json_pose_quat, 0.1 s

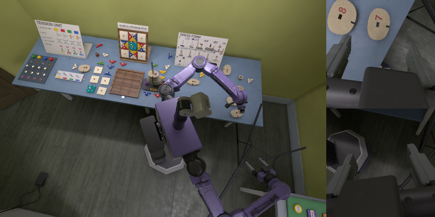R 440 -348 248, 6 71 -71, 100 -9 0, 81. L 573 31 207, 41 -9 -91, -22 -98 0, 89. Base. Camera -109 -209 1331, 11 34 -93, 94 -33 -1
{"right": {"position": [0.440, -0.348, 0.248], "rotation": [0.259, -0.682, -0.623, -0.282], "gripper": 0.081}, "left": {"position": [0.573, 0.031, 0.207], "rotation": [0.022, 0.970, -0.106, 0.216], "gripper": 0.089}, "base": [0.000, 0.000, 0.000]}

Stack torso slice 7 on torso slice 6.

{"left": {"position": [0.573, 0.030, 0.128], "rotation": [0.024, 0.970, -0.107, 0.216], "gripper": 0.094}}
